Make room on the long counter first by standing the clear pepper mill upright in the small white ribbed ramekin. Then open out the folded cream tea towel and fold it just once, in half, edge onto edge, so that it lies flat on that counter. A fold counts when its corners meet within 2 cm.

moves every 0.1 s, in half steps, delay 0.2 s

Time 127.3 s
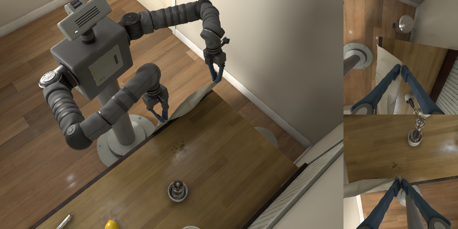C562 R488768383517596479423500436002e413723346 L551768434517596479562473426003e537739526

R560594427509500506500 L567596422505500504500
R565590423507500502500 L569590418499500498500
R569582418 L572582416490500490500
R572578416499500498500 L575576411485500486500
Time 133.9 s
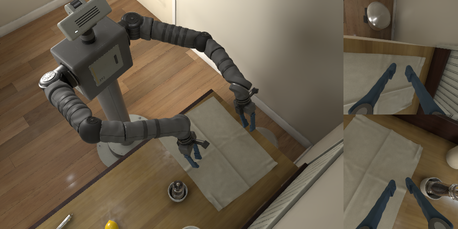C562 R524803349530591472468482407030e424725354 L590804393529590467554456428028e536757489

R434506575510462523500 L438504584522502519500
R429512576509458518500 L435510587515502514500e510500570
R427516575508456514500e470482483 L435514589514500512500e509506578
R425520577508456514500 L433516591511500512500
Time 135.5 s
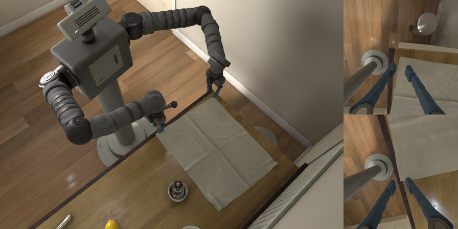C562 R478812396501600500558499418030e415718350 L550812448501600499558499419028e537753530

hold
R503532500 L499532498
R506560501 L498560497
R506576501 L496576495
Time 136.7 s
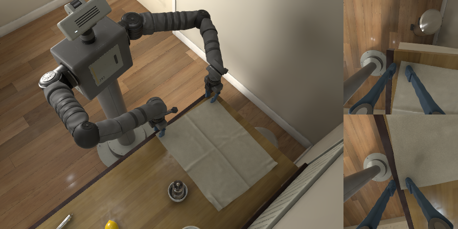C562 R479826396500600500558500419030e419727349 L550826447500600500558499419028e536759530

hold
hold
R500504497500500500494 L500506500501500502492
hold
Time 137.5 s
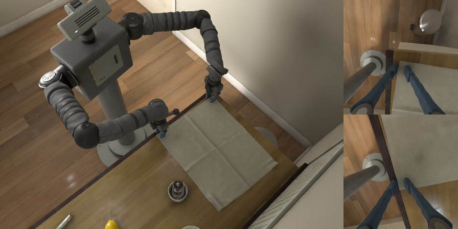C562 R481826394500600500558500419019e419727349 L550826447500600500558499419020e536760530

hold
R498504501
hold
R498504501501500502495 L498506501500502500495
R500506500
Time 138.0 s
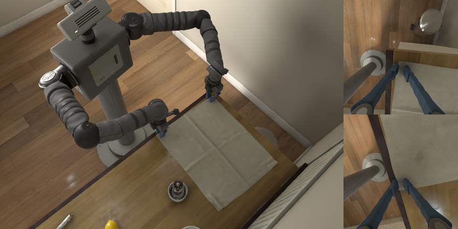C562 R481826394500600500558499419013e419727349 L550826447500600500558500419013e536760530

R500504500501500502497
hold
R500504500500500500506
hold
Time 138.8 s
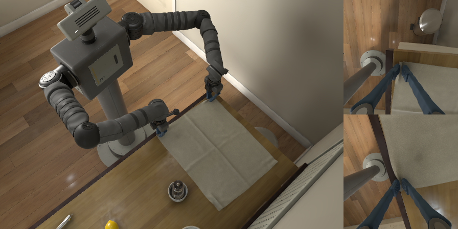C562 R481827394500600500558500419005e419727349 L550826447500600499558499418006e536760530

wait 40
R499504498502500499495 L498506501501500502495
hold
R500506500
hold
hold
hold
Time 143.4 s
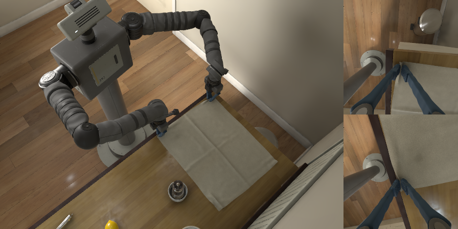C562 R481827394501600500558500419002e419728349 L550827447500600499558499418002e536760530

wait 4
R501478502 L497478502
R501450504 L494452502
R497420510 L492422506
R492406516 L487406512
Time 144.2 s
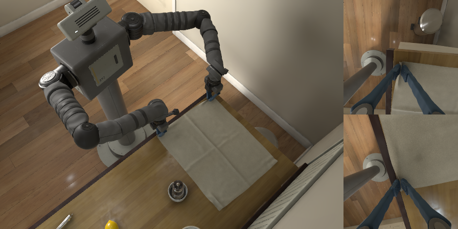C562 R481825394500600500558500419002e419727349 L549825447500600500558500418002e536760530

R488398521 L484398519
R485394526 L481394524
R478390531 L477390530
R473388538 L474386535
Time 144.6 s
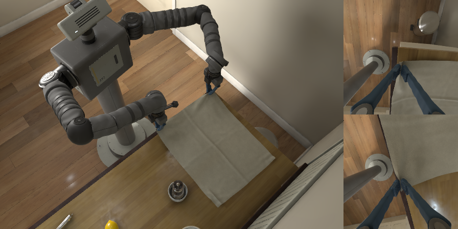C562 R480810397501600500558500419002e416719350 L547810449500600499558499418002e536753532

R470384540 L470384540e491456524
R470384543 L468384544
R468386547 L467386545
R468394547 L467394545
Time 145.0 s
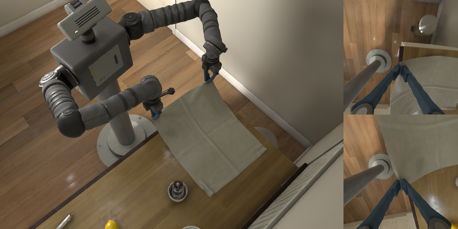C562 R475791403501600500558499419002e411708352 L543791455500600499558499418002e535745536

R475426534 L477426532
R486462518 L486462518
L496488505
hold
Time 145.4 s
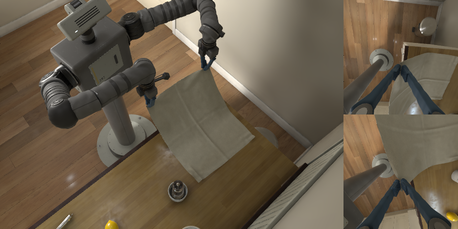C562 R470774410501600500558499419002e406698356 L538774462500600499558499418002e533738541

hold
hold
hold
hold
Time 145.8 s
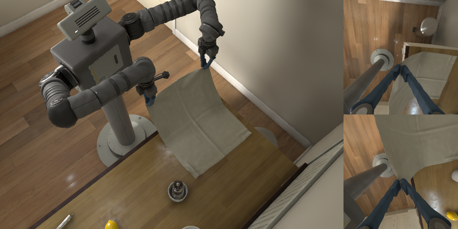C562 R470774410500600500558500419002e406698357 L538774462500600500558500418002e533737541

hold
hold
hold
hold
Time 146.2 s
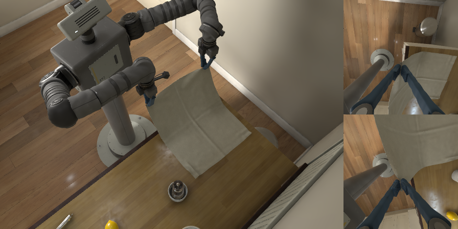C562 R470774410500600500558500419002e406698357 L538774462500600500558500418002e533737541

hold
hold
hold
hold
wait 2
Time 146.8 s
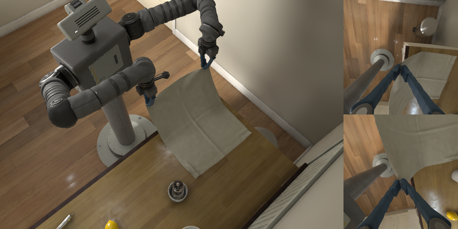C562 R470774410500600500558500419002e406698357 L538774462500600500558500418002e533737541

hold
hold
hold
hold
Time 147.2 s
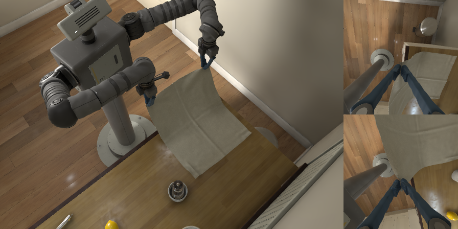C562 R470774410500600500558500419002e406698357 L538774462500600500558500418002e533737541

hold
hold
hold
hold
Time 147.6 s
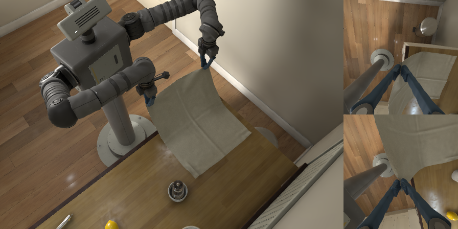C562 R470774410500600500558500419002e406698357 L538774462500600500558500418002e533737541

hold
hold
hold
hold
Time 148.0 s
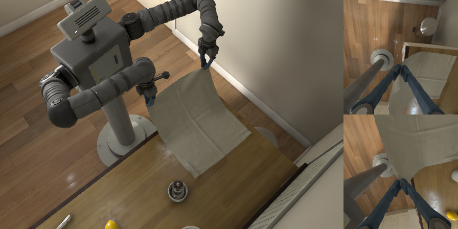C562 R470774410500600500558500419002e406698357 L538774462500600500558500418002e533737541

hold
hold
hold
hold
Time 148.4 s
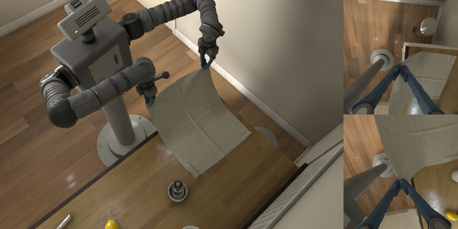C562 R470774410500600500558500419002e406698357 L538774462500600500558500418002e533737541

hold
hold
hold
hold
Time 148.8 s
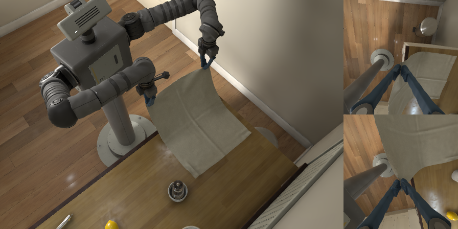C562 R470774410500600500558500419002e406698357 L538774462500600500558500418002e533737541

hold
hold
hold
hold
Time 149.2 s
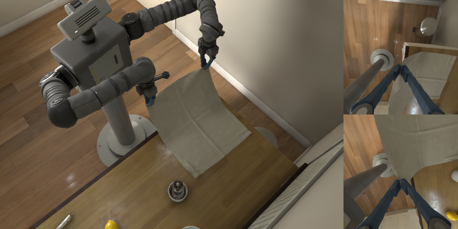C562 R470774410500600500558500419002e406698357 L538774462500600500558500418002e533737541

hold
hold
hold
hold
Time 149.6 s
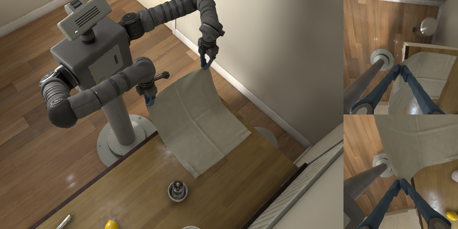C562 R470774410500600500558500419002e406698357 L538774462500600500558500418002e533737541

hold
hold
hold
hold
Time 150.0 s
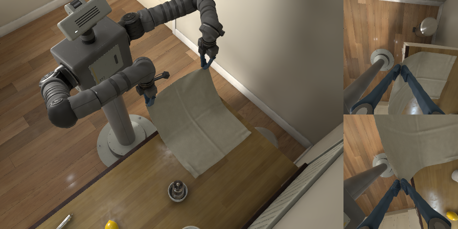C562 R470774410500600500558500419002e406698357 L538774462500600500558500418002e533737541

hold
hold
hold
hold
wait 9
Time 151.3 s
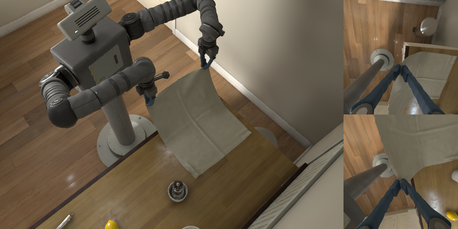C562 R470774410500600500558500419002e406698357 L538774462500600500558500418002e533737541

hold
hold
hold
hold
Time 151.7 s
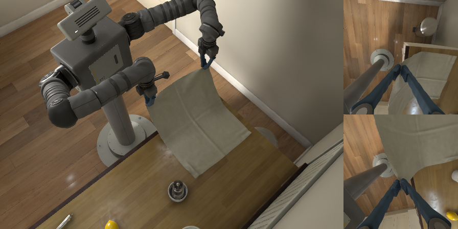C562 R470774410500600500558500419002e406698357 L538774462500600500558500418002e533737541

hold
hold
hold
R529500466e502498503 L529500466500498500500
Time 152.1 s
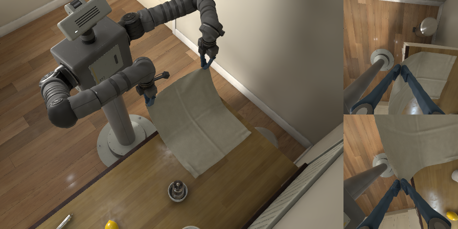C562 R470774410500600500558500419002e406698357 L538774462500600500558500418002e533737541

R559500433500498500500 L559500433
R583500405 L585502403502496499500
R587502397500498500500 L592502396
R586504395499496498500 L590504397
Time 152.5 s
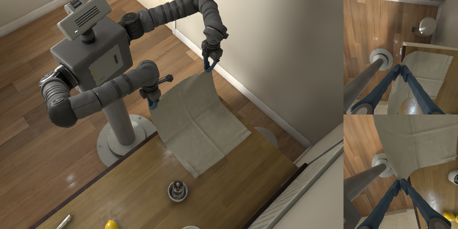C562 R476774404500600501559501419002e407698357 L543774456499600500558501419002e534736536

R586510395 L589510395498496497500
R586518395 L587518397
R583528397 L586528398
R579538398 L583538397e496514378
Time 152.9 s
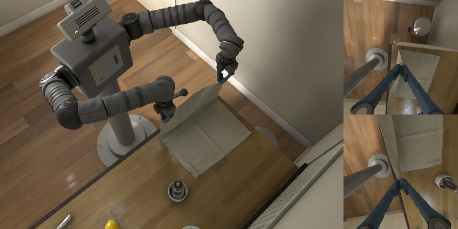C562 R490775386499600501560501420002e411702357 L558775438499600501560501420002e537733518

R577550399 L580550400e489522373
R573562405 L575562403e483532375
R571572409496500498500 L570574410496500495500
R566582415495500496500 L568584414490500490500
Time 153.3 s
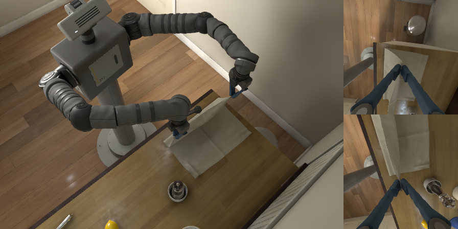C562 R502780371499600501560502420002e420709359 L571780423499600500560501420002e536734497

R561590419494500495500 L565592416484500485500
R558598424494500495500 L561598421478500481500
R553600430494498495500 L554598429478500481500
R537574452 L538574451482500486500
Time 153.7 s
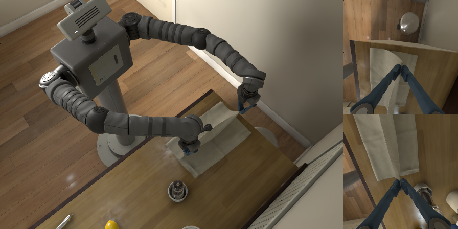C562 R515795355500600500560500420002e430721361 L583795407503600495560494421002e532741478

R520542477 L522540473
hold
L503502498
hold
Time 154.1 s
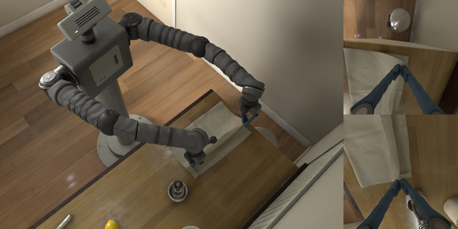C562 R520806347502600498561497421002e437733365 L589806399510599487560483421002e531749473

R500500500
hold
hold
hold
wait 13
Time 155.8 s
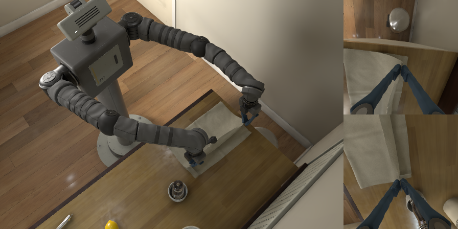C562 R521806347502600497561497421002e437733365 L589806399510598486560483422002e531750474

hold
hold
hold
hold
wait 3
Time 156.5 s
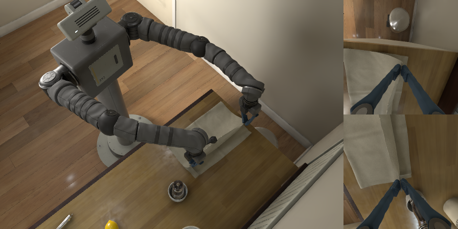C562 R521806348502600497561497421002e437733365 L589806399510598486560483422002e531750474

hold
hold
hold
hold
hold
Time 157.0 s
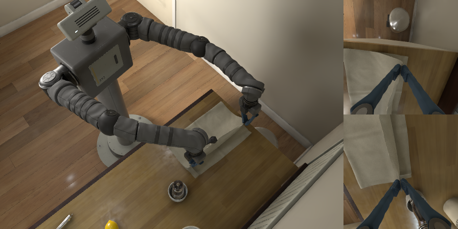C562 R521806348502600497561497421002e437733365 L589806399510598486560483422002e531750474

hold
hold
hold
hold
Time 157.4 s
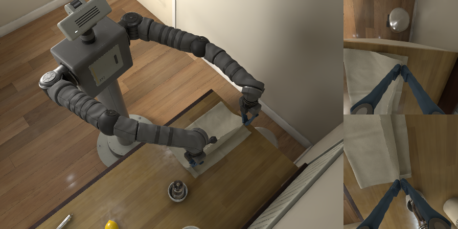C562 R521806347502600497561497421002e437733365 L589806399510598486560483422002e531750474

hold
hold
hold
hold
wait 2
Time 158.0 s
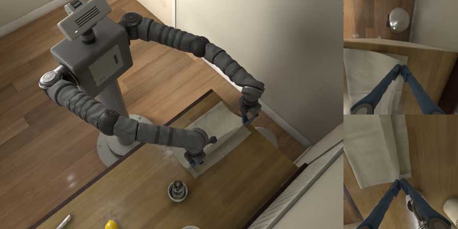C562 R521806348502600497561497421002e437733365 L589806399510598486559483422002e531750474

hold
hold
hold
hold
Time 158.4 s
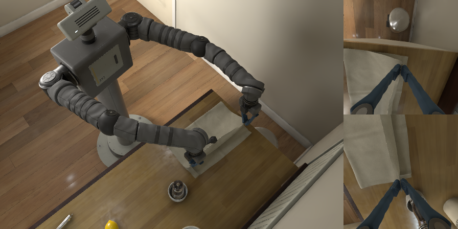C562 R520806348502600497561497421002e437733365 L589806399510598486560482422002e531750474

hold
hold
hold
hold
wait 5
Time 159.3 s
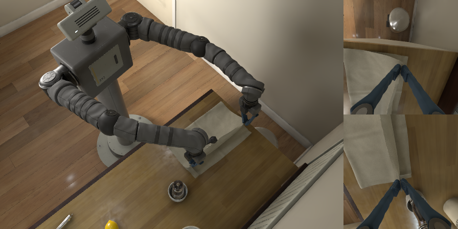C562 R520806348502600497561497421002e437733365 L589806399510598486560483422002e531750474

hold
hold
hold
hold
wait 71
